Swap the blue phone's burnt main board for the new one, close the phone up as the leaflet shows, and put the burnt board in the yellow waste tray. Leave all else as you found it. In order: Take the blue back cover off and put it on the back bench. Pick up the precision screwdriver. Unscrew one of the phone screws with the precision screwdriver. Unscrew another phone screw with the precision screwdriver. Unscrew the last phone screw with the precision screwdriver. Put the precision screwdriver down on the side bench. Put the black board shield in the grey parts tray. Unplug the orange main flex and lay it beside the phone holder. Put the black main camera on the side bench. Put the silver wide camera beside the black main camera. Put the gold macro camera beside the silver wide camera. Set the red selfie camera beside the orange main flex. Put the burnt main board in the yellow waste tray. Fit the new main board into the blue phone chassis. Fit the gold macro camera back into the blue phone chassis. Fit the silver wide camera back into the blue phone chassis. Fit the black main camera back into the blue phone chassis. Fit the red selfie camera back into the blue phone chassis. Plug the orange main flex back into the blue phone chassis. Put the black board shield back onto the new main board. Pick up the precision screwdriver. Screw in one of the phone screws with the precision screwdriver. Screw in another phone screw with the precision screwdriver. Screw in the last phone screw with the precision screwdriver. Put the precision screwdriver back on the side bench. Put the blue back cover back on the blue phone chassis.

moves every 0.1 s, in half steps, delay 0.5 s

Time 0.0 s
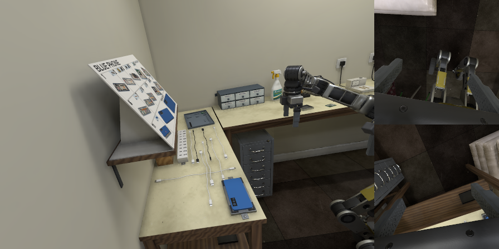C524 R602601444500600500486500401110e653578484 L628606359500600500514500599110e675557305

hold
R503492514501506502500e510490510
R505480536504512507500e527472524
R511466560506520511500e544458536
R516456577507528512500e557450540
R518452585508532514500e565448538
R520452584508532516500e569448531
R519454583510532515500e564454523
R517452584509532513500
R514452586508530514500
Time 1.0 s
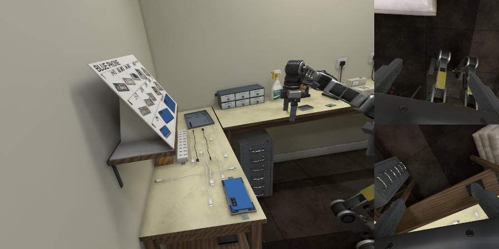C524 R604595456493600505471502404110e662570491 L628606359500600500514500599110e675557305

R515450587508530516500e538486516
R515452583510530515500
R514456577509530513500
R512466566506524511500
R510474549505518509500
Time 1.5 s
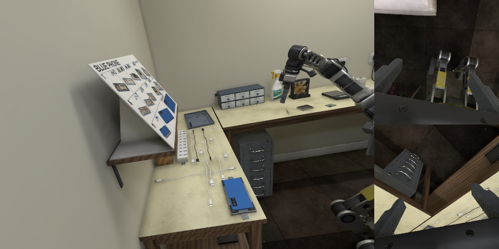C524 R609581480482597516443503418110e677561499 L628606359500600500514500599110e675557305

R506482528505510504500
R502492512503504501500
hold
hold
R502500499500502500500
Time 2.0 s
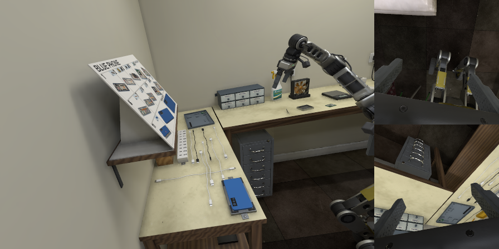C524 R612571499476593527424500435110e684558501 L628606359500600500514500599110e675557305

R514500504500510500500
R526500511500518500500
R539502518500528500500
R548502522500536500500e532494513
R552500522500538500500e540486506
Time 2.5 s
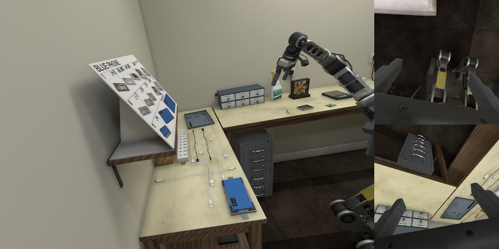C524 R613570501476593529423500436110e684558501 L628606359500600500514500599110e676557305

R554498521500538500500e544480497
R552498520500538500500e544480493
R551500518500536500500e540480490
R551500518500536500500e541480487
R551498518500538500500e539480484
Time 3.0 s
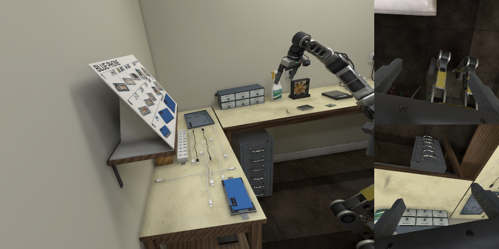C524 R625570506486593535407500464110e691556504 L628606359500600500514500599110e675557305

R542498514499532498500e528484485
R522498507499516498500
hold
hold
R498500501500508504500
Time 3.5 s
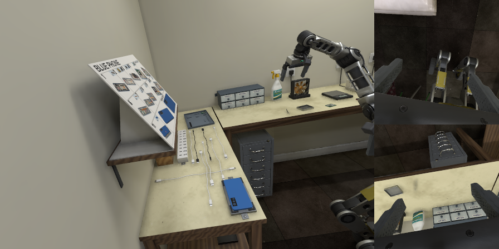C524 R638570511498593538400499496110e703551501 L628606359500600500514500599110e675557305

R498500501500518509500
R500500500501524511500
R500500500501530511500
R501500502499532512500
R501502502500532513500e500502504
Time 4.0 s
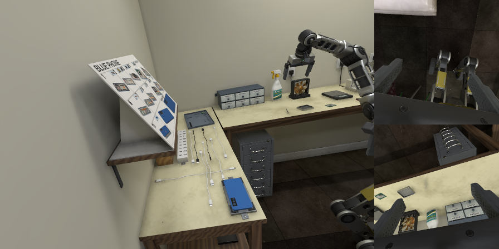C524 R641569512501593537400499505110e705550500 L628606359500600500514500599110e675557305

R500500500500532513500
R500500500500532513500
R500500500500534513500
R501500502500534513500e497502504
R500500500500532513500
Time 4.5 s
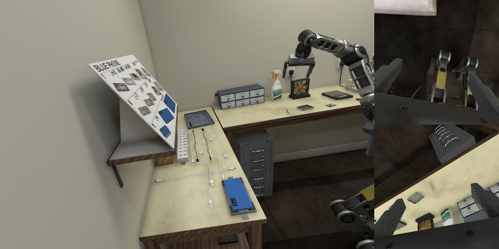C524 R641569512501593538408486536110e705550500 L628606359500600500514500599110e675557305

R500500500500532513500
R500500500500532513500
R500500500500532513500e497504504
R500500500501530511500
R500502500501526511500
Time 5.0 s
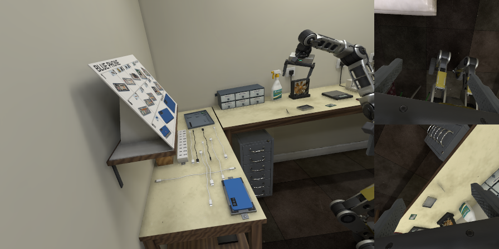C524 R641570513501593537424476561110e705550500 L628606359500600500514500599110e675557305

R500500500500522509500
R501500502499516507500
R500500500499508503500
hold
hold
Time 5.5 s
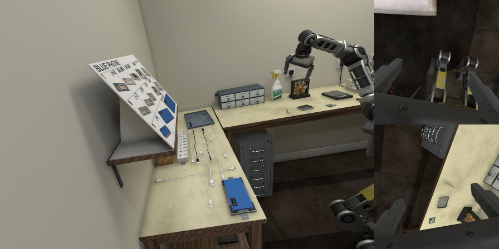C524 R641570513501593538448468579110e705550500 L628606359500600500514500599110e675557305

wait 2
R500500500501492497500
R500500500501482493500
R500500500499474489500
R500500500500470487500
R500500500500468487500e502498499
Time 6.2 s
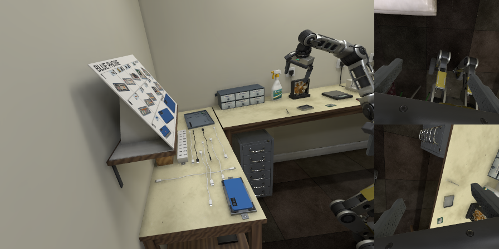C524 R641569513501593537455467583110e705550500 L628606359500600500514500599110e676557305

R499500498500466487500
R499500498500466487500e501498497
R498500501500468487500
R500498500501468488500e501500497
R500500500498468488500
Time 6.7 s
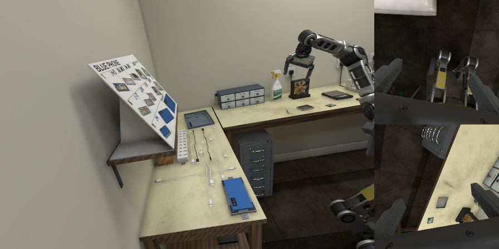C524 R641570513501593538436472571110e705550501 L628606359500600500514500599110e675557305

R500500500498468488500e500498500
R500500500500468487500
R502500499500468487500
R500502500500468487500e502500499
R498502501501470488500
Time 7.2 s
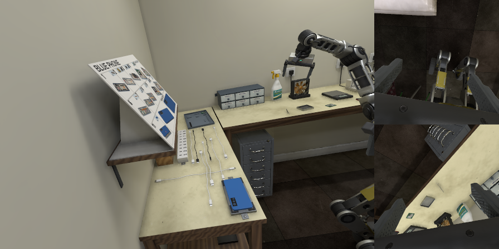C524 R641569512501593538412483544110e705550501 L628606359500600500514500599110e675557305

R500500500502474490500
R501500502500478491500e502500499
R500500500499484494500
R500498500500492496500
R500500500
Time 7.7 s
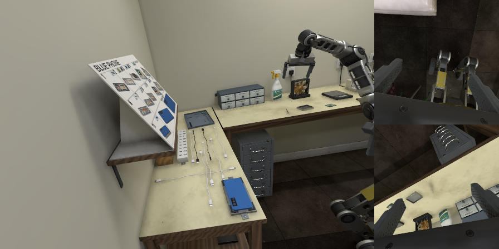C524 R641570513501593538402494518110e705550501 L628606359500600500514500599110e675557305

hold
hold
hold
hold
B500500497
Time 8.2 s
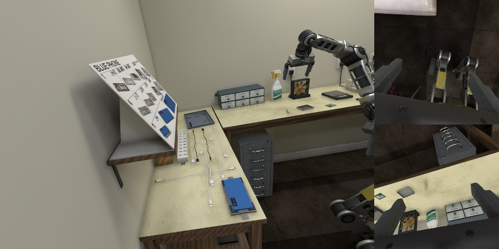C524 R641569513501593538400500502110e705550501 L628606359500600500514500599110e675557305

B500500489
B500500477
R501500502 B500500465
L499500503 B500500454
R501500502 B500500445
B500500437
B500500431
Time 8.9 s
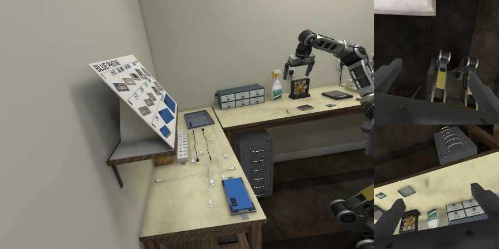C524 R643569514502593538400500505110e708550501 L627606361500600500516500599110e672557306

B500500427
B500500425
R501500502 B500500426
B500500428
R500500500 B500500432
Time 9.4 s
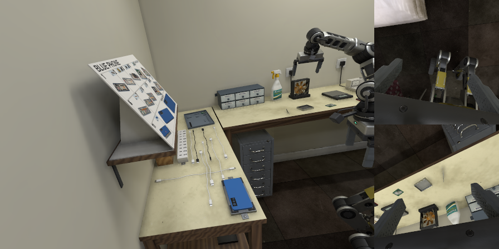C524 R668570528510593537403500525110e730550501 L621606381500600500536500593110e652557320

B500500438
B500500445
B500500455
R499500498 B500500466
L499500498 B500500477
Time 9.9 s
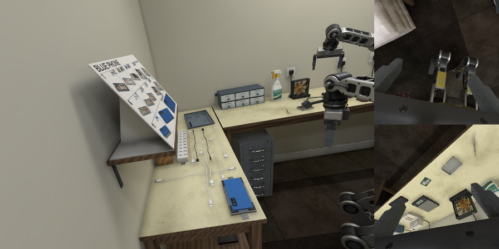C524 R706570537520593532414500552110e757550494 L619606410500600500561500579110e631557342

B500500489
R497500499 L499500498
hold
hold
hold
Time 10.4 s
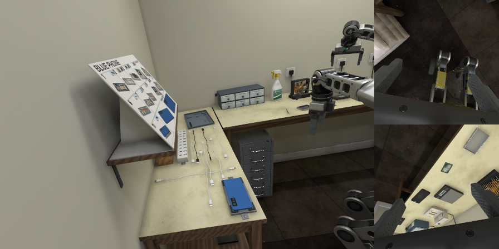C524 R730570538525593528425500566110e771550487 L622606428500600500574500567110e623557357

hold
R500494500 L500494500
R500482500e500482500 L500482500e500482500
R500466500e503464501 L500466500e500464500
R500456500e500456500 L500456500e500456500
R500448500e495456498 L500448500e503456501
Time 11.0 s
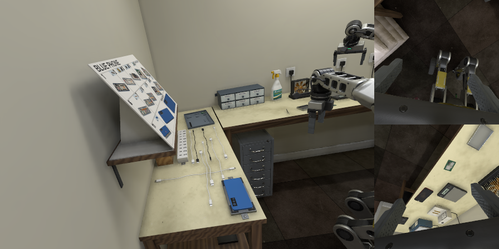C524 R731570537525593528426500567110e771550487 L622606429500600500575500567110e622557357

R500452500e496458500 L500452500e503458501
R500458500e500460500 L500458500e500460500
R500460500e500460500 L500460500e500460500
R500462500e500460500 L500462500e500460500
R500462500e502460499 L500462500e500460500
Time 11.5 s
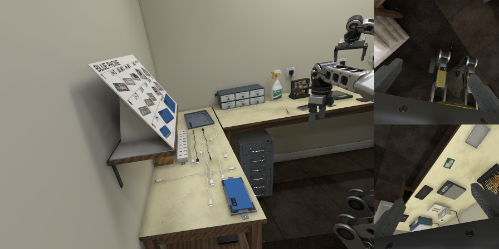C524 R731561537525593528426500567110e771541487 L622597429500600500575500567110e623548357

R500464500e503462501 L500464500e500460500
R500474500e508464502 L500474500e497464499
R500490500
hold
L500500500
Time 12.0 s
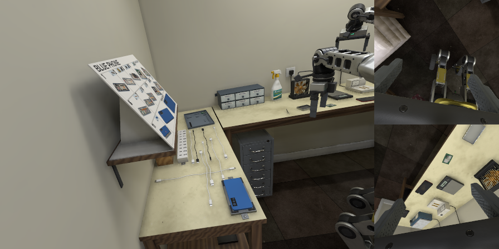C524 R731549537525593528426500567110e770530487 L622585429500600500575500567110e623537357

hold
R500498500
hold
B508500500
B521500500
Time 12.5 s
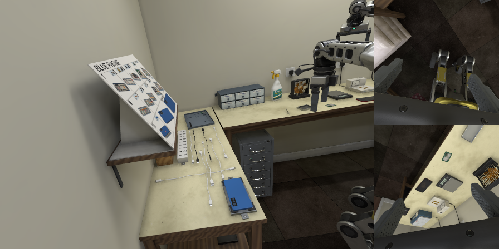C524 R731545537525593528426500567110e771525487 L622581429500600500575500567110e622532357

B534500500
B545500501
B554500501
B558500500
B558500500
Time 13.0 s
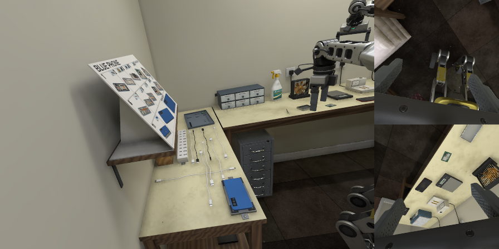C524 R728544540525593528426500567110e769525490 L620580431500600500575500567110e620532360

B554500500
B547500500
B537500500
B524500500
B510500501
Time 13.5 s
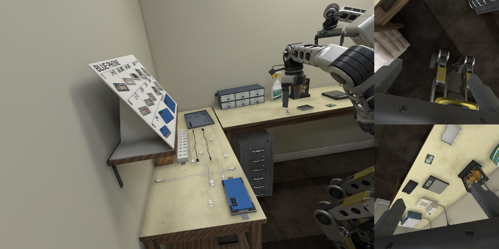C524 R708545563525593528426500567110e749525512 L599581454500600500575500567110e600532381

B502500504
B502500510
B507500518
B512500526
B515501534
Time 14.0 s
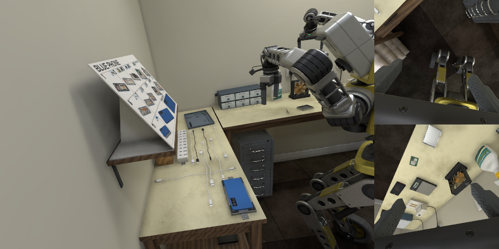C524 R696545576525593528425500567110e737525525 L588581467500600500574500567110e589532395

R497500499 L499500498 B518501542
B521501548
B524501554
B526501560
B527501565
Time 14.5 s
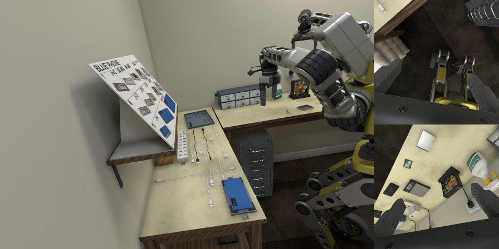C524 R682545579523593530420500560110e727525532 L583581462500600500569500573110e590532390

L499500498 B529502569
B531502573
R497500499 B532502576
B533503578
B534503580
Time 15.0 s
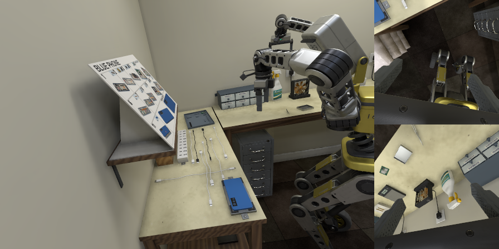C524 R642545584516593534409500542110e696525548 L571581448500600500551500586110e593532379

B534503581
B534502581
B534502579
B533502578
B532502575
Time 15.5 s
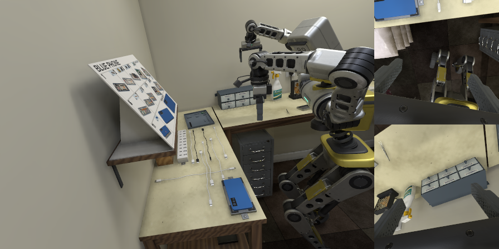C524 R588545576505593537401500513110e650525558 L560581425500600500524500597110e602532366

B531502572
B529502568
B527502564
B524502558
B522501552
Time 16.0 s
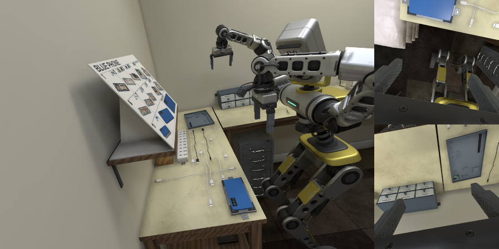C524 R537545552494593537402500482110e602525553 L556581399500600500493500600110e614532356

B519501546
R501500502 B517500540
B514500532
L499500503 B510500524
R501500502 B507500516
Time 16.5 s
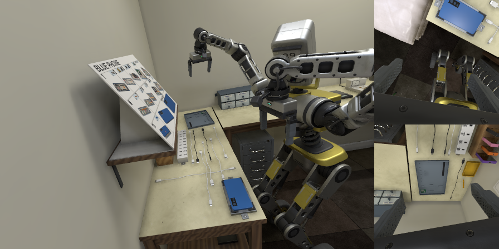C524 R504545523485593535409500460110e567525540 L559581379500600500470500595110e625532351

R502500504 B504500509
hold
hold
L500500500
hold
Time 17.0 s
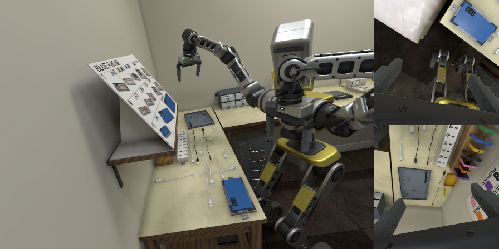C524 R491545507481593533414500449110e551525531 L562581371500600500459500591110e631532350

hold
hold
R514516484497504499500 L500506496501506502500
R529534464494508497500 L499516489502514504500
R539548450491510496500e489516517 L500524484501522506500
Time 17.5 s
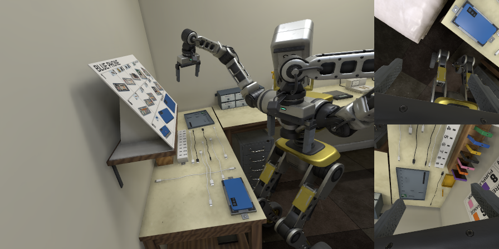C524 R490545506481593533414500449110e551525530 L562581370500600500459500591110e631532350

R543556441489512497500e473526521 L500526482501526506500
R543560436488514495500e466528516 L500526482501526506500
R541560433488514495500e461528507 L500526479501526506500
R540560431488512495500e458528502 L500528479504526507500
R538556430486512494500 L500530482504526507500
R535554429486514494500 L500530482501528506500
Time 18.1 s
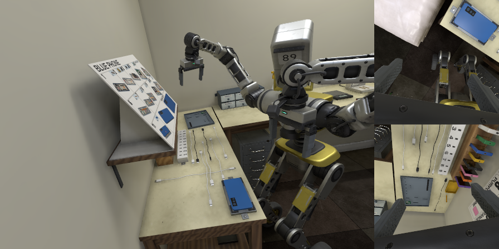C524 R497553498485595529411499454110e548528534 L562585367497600501471498596110e632537345

R533554426488514495500 L499528480501528506500
R530554425488514495500 L499528480502526508500
R529554426486514496500e471510470 L501528481502526508500
R527552427486512496500 L502528483503526505500
R523552424491510496500 L500530482503526505500
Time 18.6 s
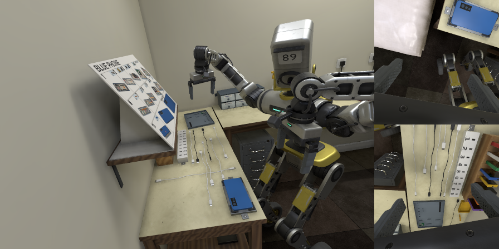C524 R508569479492598519406499466110e540533532 L562593362491599505496495600110e636545339

R519550420494508497500 L500528482501526506500
R517550421495506498500e485494438 L501526481501526506500
R519550422496506500500 L500526484502526508500
R521550421496506500500 L500528484502526508500
R519548417496506500500 L500528482503526505500
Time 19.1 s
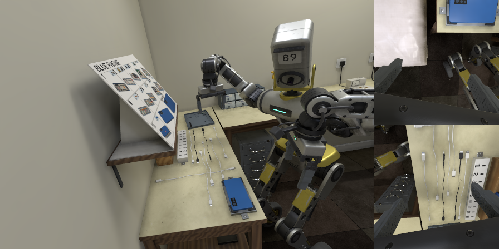C524 R517584459498599510402500478110e533534522 L562601357487599510523493597110e639555334

R518548418496506500500e494504421 L499528480503526505500
R518546418496504500500 L501528481502526508500
R515544417496504500500 L502528483502526508500
R511542415496506500500 L500526484501528506500
R508538412496506500500 L500526484501528506500
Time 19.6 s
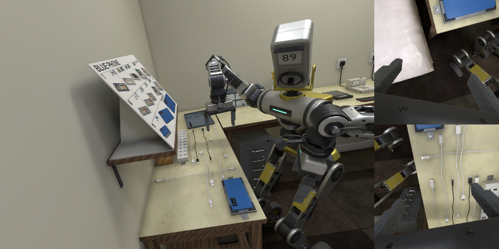C524 R522598437499600506401500485110e529533502 L562608352483597516547494588110e642563331

R507538410496506500500 L502526483501526506500
R507540410496506500500e512534416 L502526483502526508500
R503538417496504500500 L502526483503524505500
R501534425496504500500 L503524485503522505500
R498526440498504501500 L502518487500518504500
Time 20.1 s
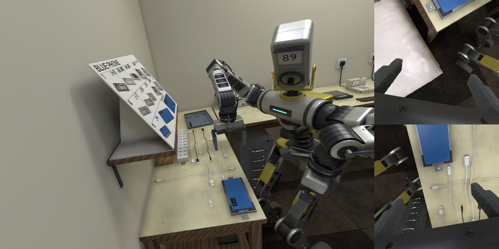C524 R527611413500600504400500490110e529539479 L562616347482596522569496572110e644570329

R498518458498504501500 L502512490500512504500
R498508479 L500506496501506502500
hold
hold
R500500500
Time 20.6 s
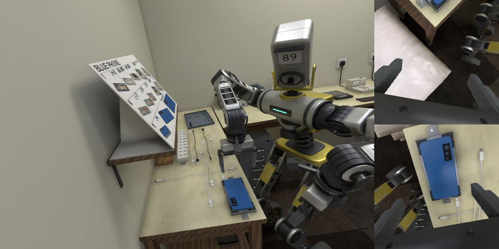C524 R529621391501600501400501495110e532549459 L563623343482594529584499554110e645574329

R498502501500500500497
R495516507
R492530515500498500493
R490544519 L500500500
R486552521500500500488
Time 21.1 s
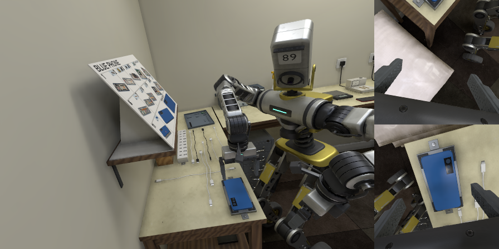C524 R528622386500600500400500497110e533551457 L563624342483594530586500551110e645574329

R489556517
R494558510500500500496e480530501
R497556506
R497552504
R501544502
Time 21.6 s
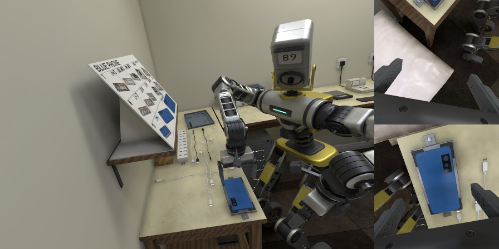C524 R526632390500600500400500496098e530554459 L563624342483594530586500551110e645574329

R501532502e493524499
R500516500
R500504500500500500503
hold
R500500500498500501495
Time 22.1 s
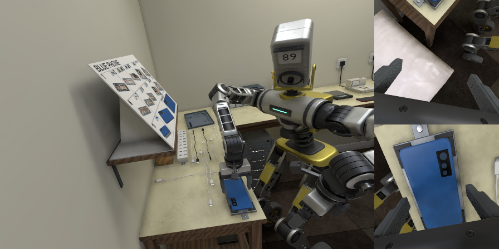C524 R525646392500600500400500496094e526561458 L563624342483594530586500551110e645574329

hold
hold
hold
R500500500502500499492
R502500499
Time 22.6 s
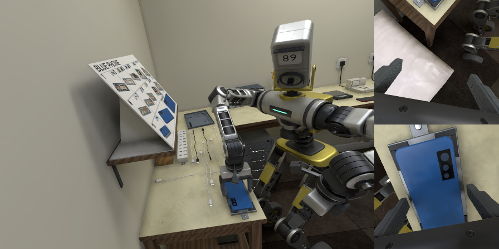C524 R525649392500600500400500496092e525563458 L563624342482594530586500551110e645574329

hold
hold
hold
R500502500501500502495
hold
R500500500500500500495
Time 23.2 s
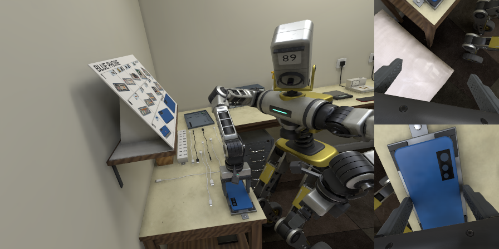C524 R525649392500600500400500496084e526564458 L563624342483594530586500551110e645574329

hold
R500500500500500500495
hold
R500500500500500500504
hold
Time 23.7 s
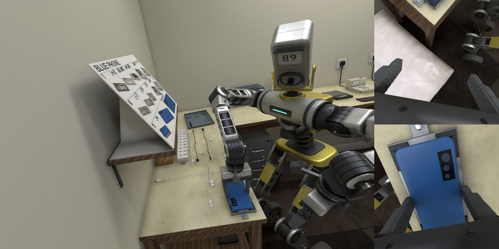C524 R525649392500600500400500496078e526564457 L563624342483594530586500551110e645574329

hold
R500498500
R500496500
R500494500
R500494500
R502494499
R502494499
R502494499
R500494500
R500494500
R500494500
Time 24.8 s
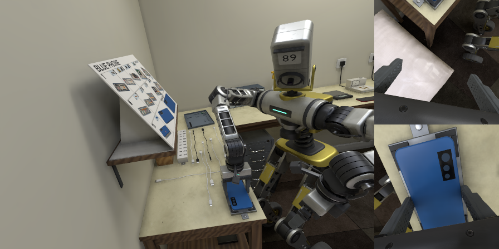C524 R525648392500600501400500496078e526563457 L563624342483594530586500551110e645574329

R500494500
hold
hold
hold
R500500500
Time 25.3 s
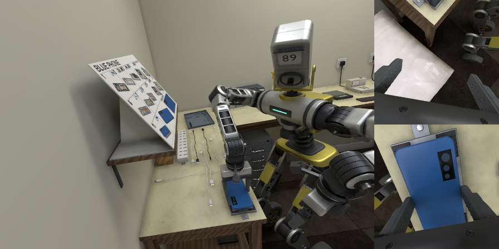C524 R525647392500600501400500496078e526562458 L563624342483594530586500551110e645574329

R501502502
R501504502
R500504500
R500504500
R500504500
hold
R502502499
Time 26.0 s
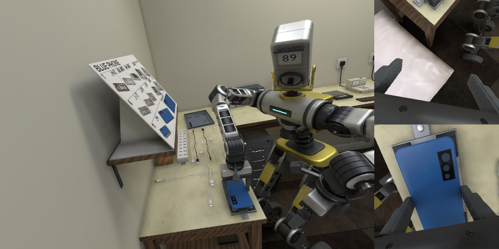C524 R526647392500600501400500496078e526562458 L563624342483594530586500551110e645574329

R502502499
R500504500
R498504501
R498506501
R498508501
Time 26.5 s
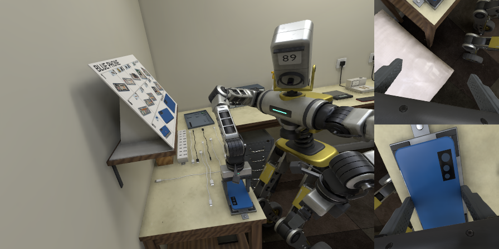C524 R526648392500600501400500496078e526563457 L563624342483594530586500551110e645574329

R500500500500500500500
hold
hold
hold
hold
